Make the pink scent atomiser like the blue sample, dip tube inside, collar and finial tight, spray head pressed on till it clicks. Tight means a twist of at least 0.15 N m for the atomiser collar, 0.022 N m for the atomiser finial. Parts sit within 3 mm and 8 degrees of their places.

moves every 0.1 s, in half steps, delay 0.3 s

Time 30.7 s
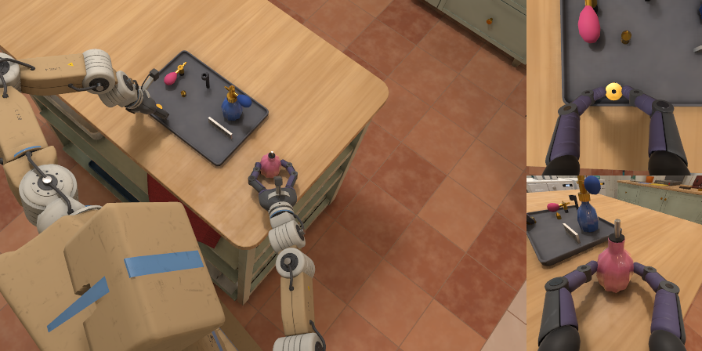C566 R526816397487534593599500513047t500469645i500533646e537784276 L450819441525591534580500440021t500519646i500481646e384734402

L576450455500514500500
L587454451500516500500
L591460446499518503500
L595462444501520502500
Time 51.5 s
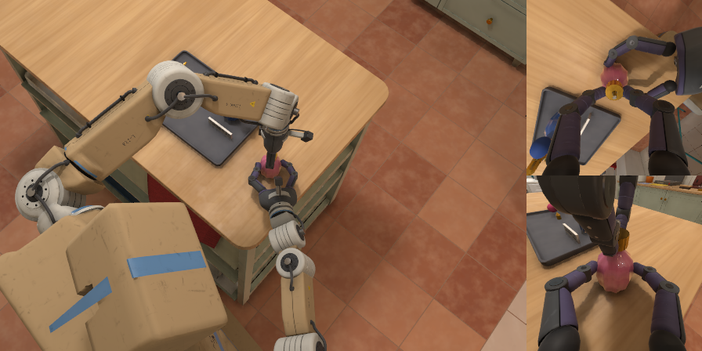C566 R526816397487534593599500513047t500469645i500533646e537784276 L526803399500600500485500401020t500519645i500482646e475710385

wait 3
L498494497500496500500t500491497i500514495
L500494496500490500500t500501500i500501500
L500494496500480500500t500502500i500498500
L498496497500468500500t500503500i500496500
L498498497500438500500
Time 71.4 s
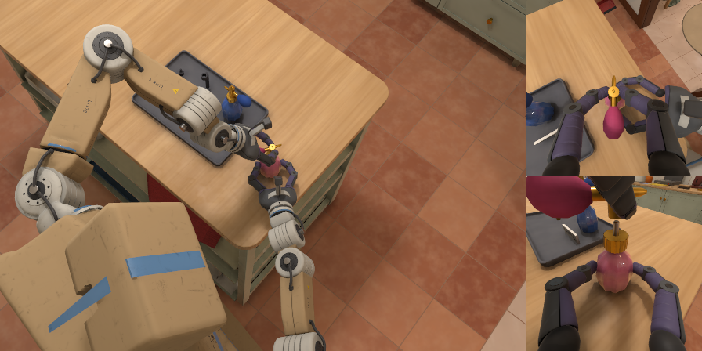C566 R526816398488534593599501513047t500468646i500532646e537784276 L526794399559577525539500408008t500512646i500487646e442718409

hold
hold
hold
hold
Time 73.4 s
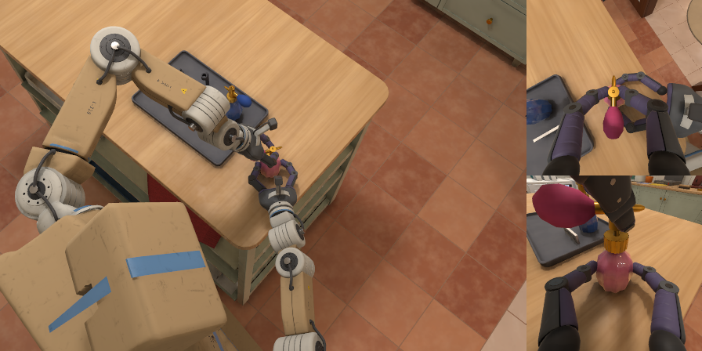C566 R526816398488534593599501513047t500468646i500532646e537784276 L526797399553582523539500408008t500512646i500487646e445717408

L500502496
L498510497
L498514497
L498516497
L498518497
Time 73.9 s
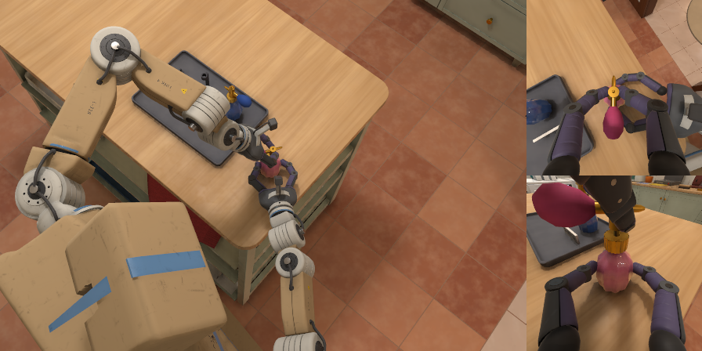C566 R526816398488534593599501513047t500469646i500532646e537784276 L526797399554581523539500408008t500512646i500487646e445718408

L498518497
hold
hold
hold
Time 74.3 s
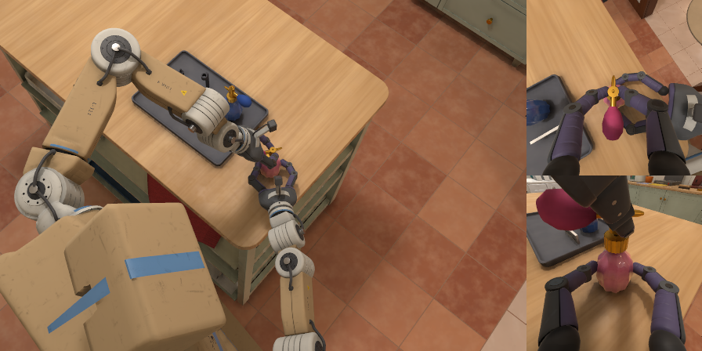C566 R526816398488534593599501513047t500469646i500532646e537784276 L526798399554581523539500408008t500512645i500487646e445719408

L498504497
L498498497497500504500
L501494497
L501494497
hold
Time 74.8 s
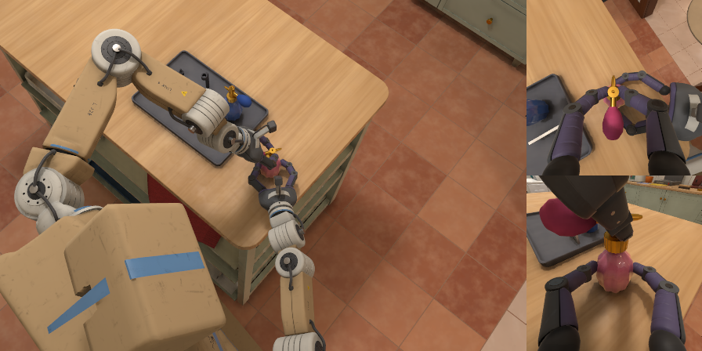C566 R526816398488534593599501513047t500469646i500532646e537784276 L526799399554581523539500408008t500512645i500487646e445719408

L498494497
hold
hold
Lt500484493i500523489
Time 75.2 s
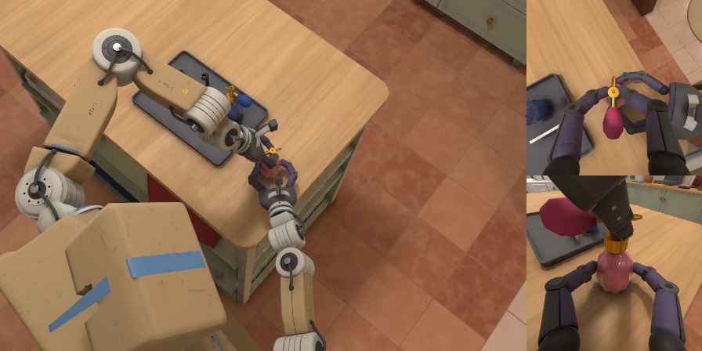C566 R526816398488534593599501513047t500469646i500532646e537784276 L526799399553582522539500408008t500512645i500487646e445719408

L500492496503502501500t500494498i500508497
L498474497502500499500t500501500i500499500
L492452502501496497500t500503500i500497500
L473438517501490497500t500504499i500496499
L453440535503486498500t500507500i500494500
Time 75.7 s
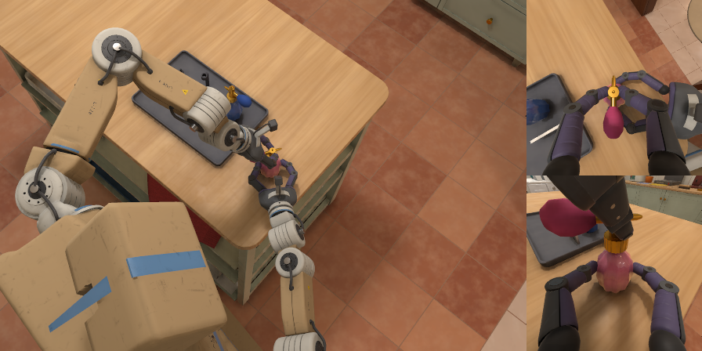C566 R526816398488534593599501513047t500469646i500532646e537784276 L526798399553582522539500408009t500512646i500487646e446718408

L436450550505480497500t500506500i500495500
L424462561507476496500
L419474564506474494500e426494507
L417484565506472494500
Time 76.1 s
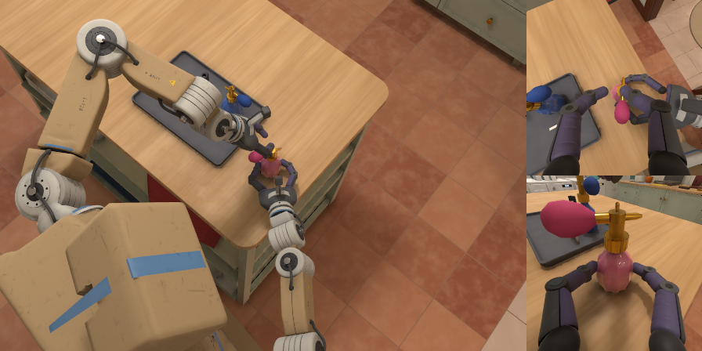C566 R526816398488534593599501513047t500469646i500532646e537784276 L522789402553581525543500410016t500516646i500483646e439712408

L417494565509470495500
L419502564509468495500
L421508563508468493500
L421518563508470493500
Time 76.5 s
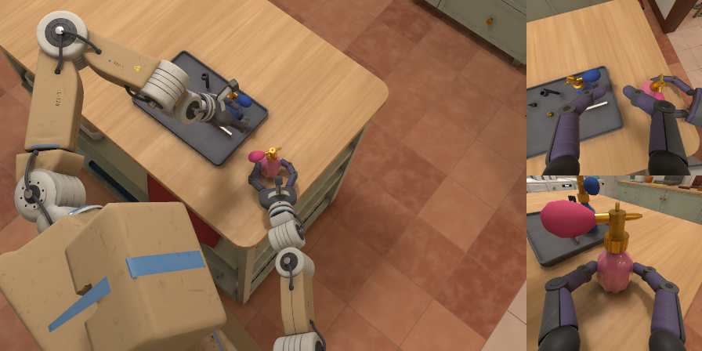C566 R526816398488534593599500513047t500469646i500532646e537784276 L503781418550577540560502420025t500521646i500480646e421711410

L422528562508470493500
L426536560509470492500
L430552555509472495500
L436564550509474495500e461538488
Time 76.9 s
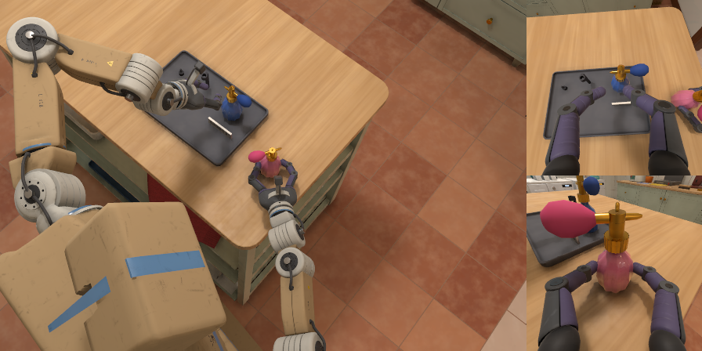C566 R526816398488534593599501513047t500469646i500532646e537784276 L485784433543572555577502437025t500521646i500479646e406718410

L452574536506478494500e475534493
L467578523504484495500e488538495
L483566510505490497500
L494546501
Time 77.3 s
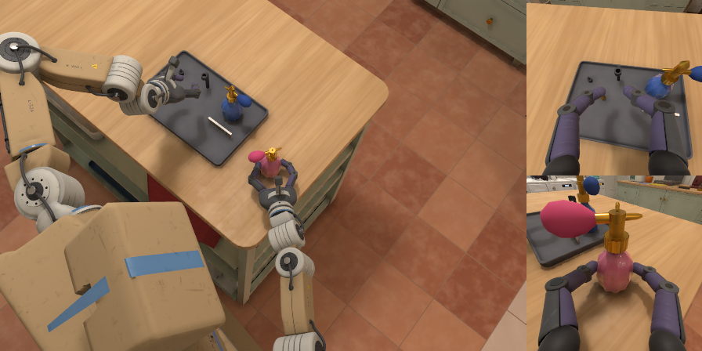C566 R526816398488534593599501513047t500469646i500532646e537784276 L472793445535567565588501452025t500521646i500479646e395726408

L503520496
L502504495501500497500
hold
L501496497500500500500
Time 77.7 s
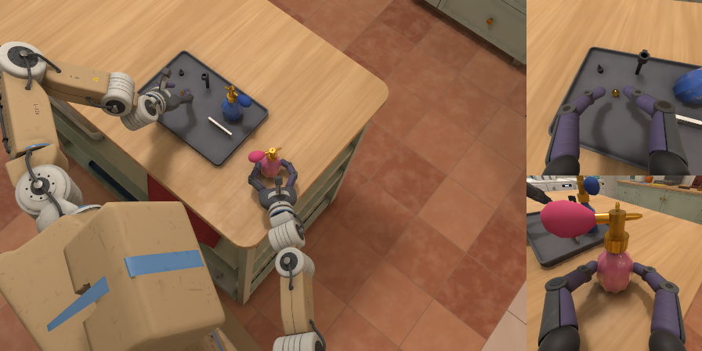C566 R526816398488534593599501513047t500469646i500532646e537784276 L465810450528564571593501463025t500521646i500479646e395733408

hold
hold
hold
hold
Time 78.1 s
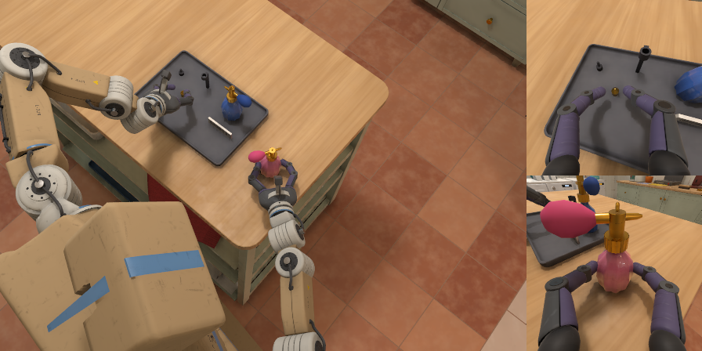C566 R526816398488534593599500513047t500469645i500532646e537784276 L465811450528564571593500463025t500521646i500479646e395733408

L504512503
L508530509
L507536512
L505530509499502498500e514520501
L503516501e502516499
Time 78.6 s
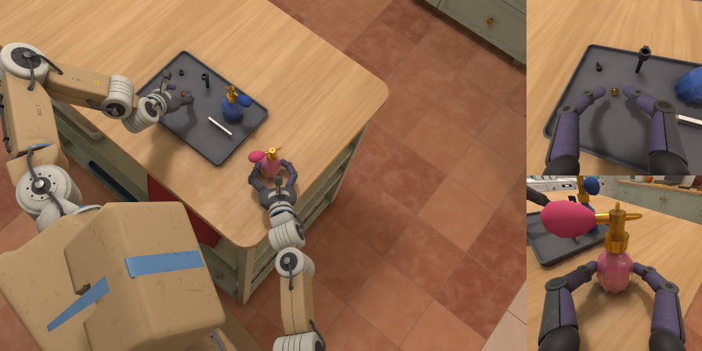C566 R526816398488534593599500513047t500469646i500532646e537784276 L465811450528564571593500463025t500521646i500479646e396733408

L499504498
hold
hold
L498496497t500495500i500504500
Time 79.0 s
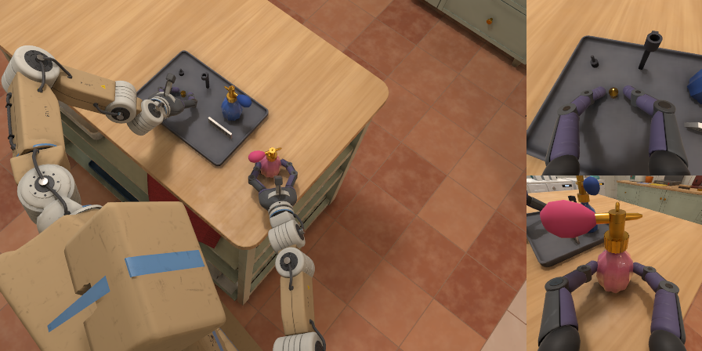C566 R526816398488534593599500513047t500469645i500532646e537784276 L467819453529564571593500462025t500521646i500479646e399737409

hold
L498498497t500495500i500504500
Lt500495500i500504500
Lt500496500i500504500
Lt500495500i500504500
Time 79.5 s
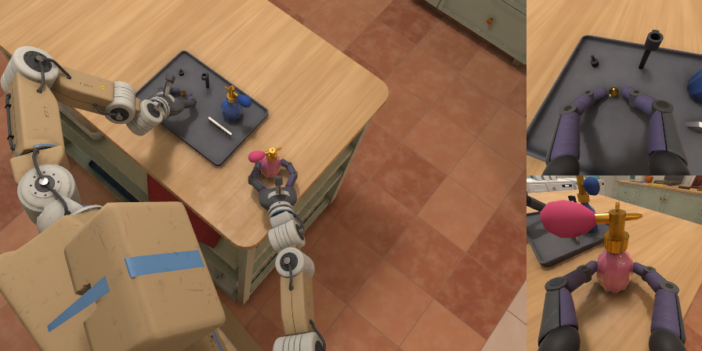C566 R526816398488534593599501513047t500469645i500532646e537784276 L466819453529564571593500462019t500518646i500482646e398737409

Lt500499500i500502500
Lt500496498i500506497
L499498498t500493496i500511495
Lt500492496i500513494
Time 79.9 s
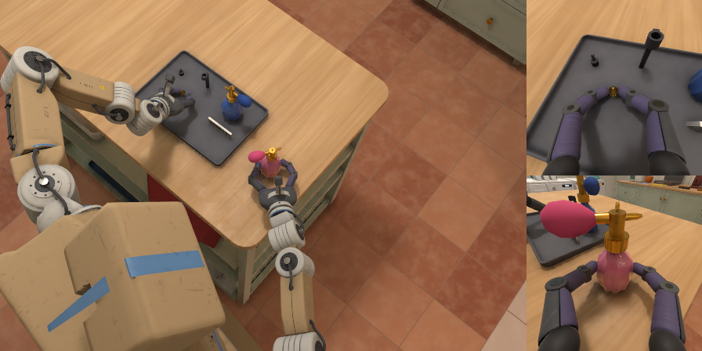C566 R526816398488534593599501513047t500469645i500532646e537784276 L466820453529564571593500462012t500513646i500485647e398737409

L501494497t500492497
L501480497i500512496
L503464494
L517452477500506500500
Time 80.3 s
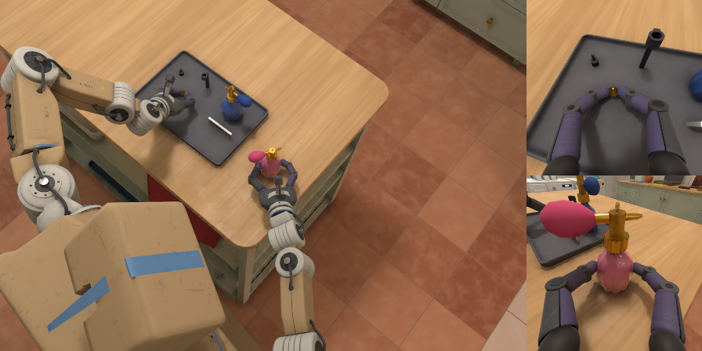C566 R526816398488534593599501513047t500469645i500532646e537784276 L466820453529564571593500462010t500512645i500486646e398737409

L533444461501512502500
L548444447501516502500
L560446436500520500500
L565452431500524500500
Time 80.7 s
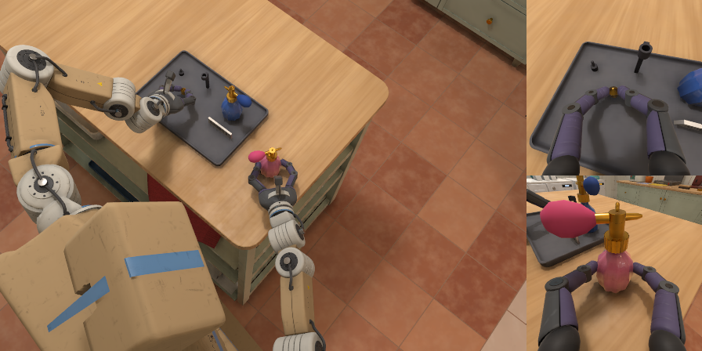C566 R526816398488534593599500513047t500469645i500532646e537784276 L468814451531564570592499460010t500512646i500486646e396735408

L566456430500526500500
L568458429500528500500e553476512
L569460427501530502500
L567464428501530502500
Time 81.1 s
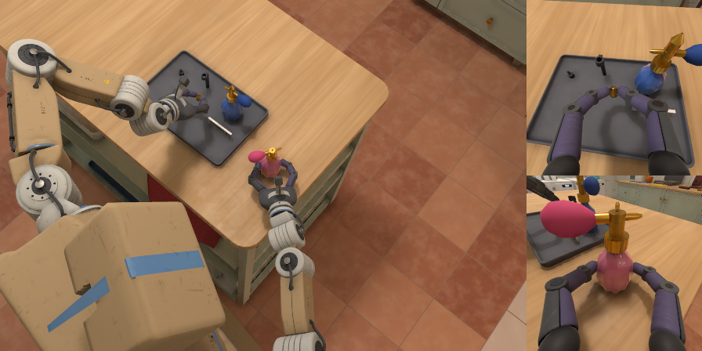C566 R526816398488534593599501513047t500469646i500532646e537784276 L480803438541564565585500447010t500512646i500486646e401732410

L569464427500528500500
L569466427500528500500
L570466424500528500500
L568470425498524501500e571474492
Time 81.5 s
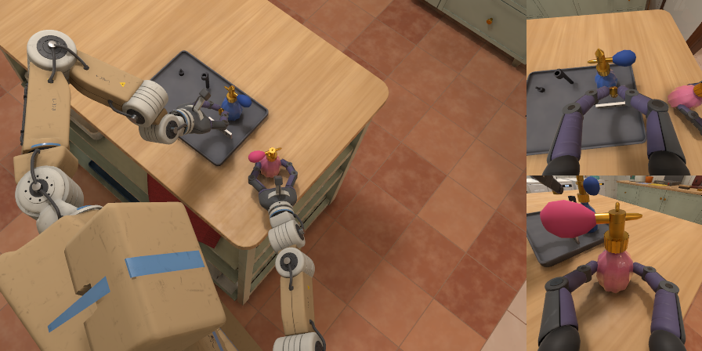C566 R526816398488534593599501513047t500469646i500532646e537784276 L495795423554564555571500430010t500512646i500486646e413727412

L567474428498522501500e575472490
L559484434500518500500
L548496447500512500500
L527508466500506500500
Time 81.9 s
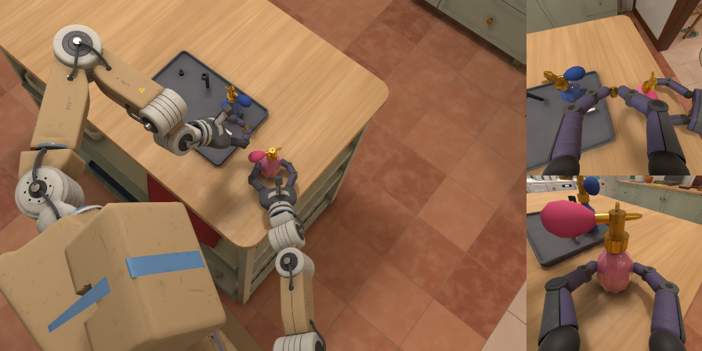C566 R526816398488534593599500513047t500469645i500532646e537784276 L511789408564564543556500417010t500512646i500486646e428722412

L511516482
L501512493500502500500
hold
hold
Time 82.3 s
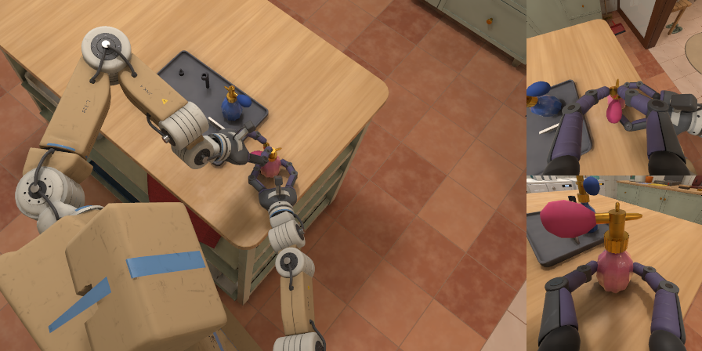C566 R526816398488534593599501513047t500469646i500532646e537784276 L521788397567564537548500412010t500512646i500486646e441721409

hold
hold
hold
hold
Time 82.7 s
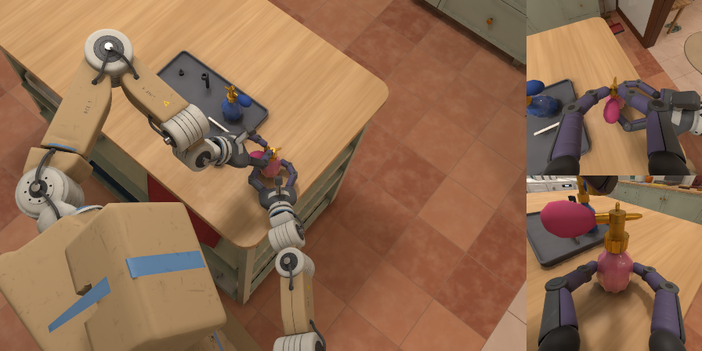C566 R526816398488534593599500513047t500469645i500532646e537784276 L522790397567564536547500412010t500512646i500486646e441722410

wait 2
L503496498
L506496499
L509498500
L510498501
L510498501
L510498501
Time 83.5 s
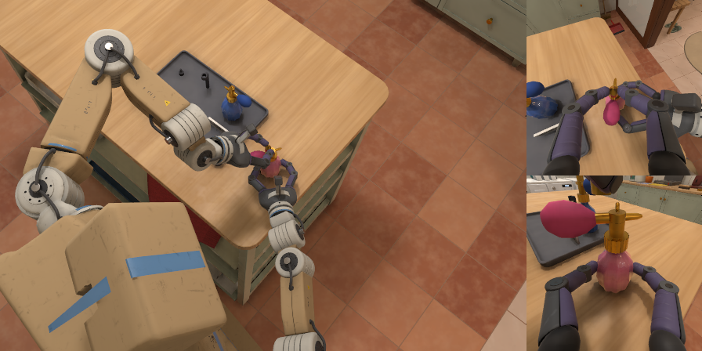C566 R526816398488534593599501513047t500469645i500532646e537784276 L522790397567564536547500412010t500512646i500486646e441722410

L509498500
L505500497
L503504496
L501506497
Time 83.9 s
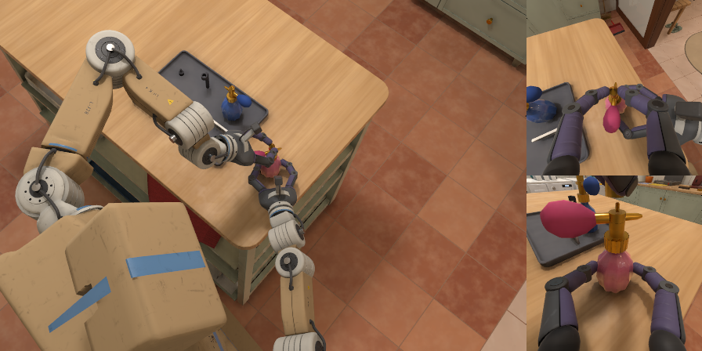C566 R526816398488534593599501513047t500469645i500532646e537784276 L525791398567565536547501412010t500512646i500486646e442723409

L501506497
L500506496
L500504496
L500496496
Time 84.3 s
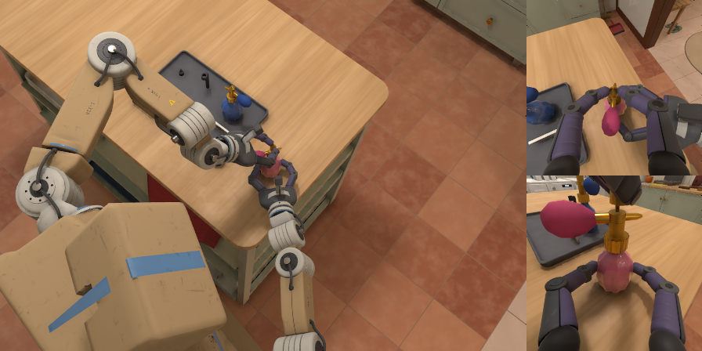C566 R526816398488534593599501513047t500469645i500532646e537784276 L525792399567564536547500412009t500512646i500486646e442724409

L500496496500500500500
hold
hold
hold
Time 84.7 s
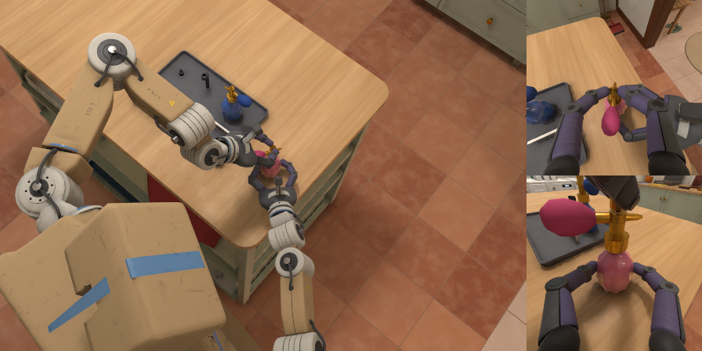C566 R526816398488534593599501513046t500469645i500532646e537784276 L525793398567564536547500412009t500512646i500486646e442725410

hold
Lt500493497
Lt500497499i500506498
L501496497499502503500t500501500i500499500
L503492498490502519500t500502500i500498500
L504490500478498535500t500504500i500496500
Ri500475493 L505488502471492542500t500504500
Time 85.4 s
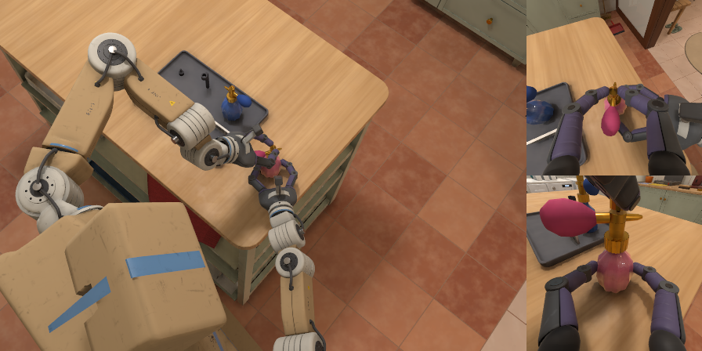C566 R526816398488534593599501513046t500469645i500532646e537784276 L525793398567564536547500412010t500512646i500486646e442725410

L503488501469486543500
L503490501466476542500t500503500
L504494500463464539500e569470456
L503498498460448539500e583464439
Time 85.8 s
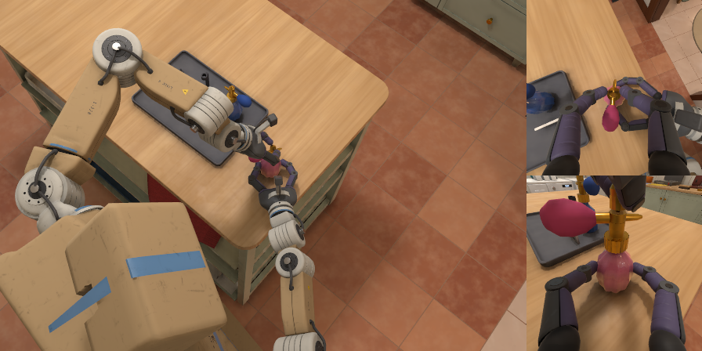C566 R526816398488534593599501513046t500469645i500532646e537784276 L526792399548584525550498413018t500517646i500482646e447718407

L504498500463432537500e593472425
L504496500473416529500e584488425
L503496498481406520500e566504438
L501496497492402509500e538508462
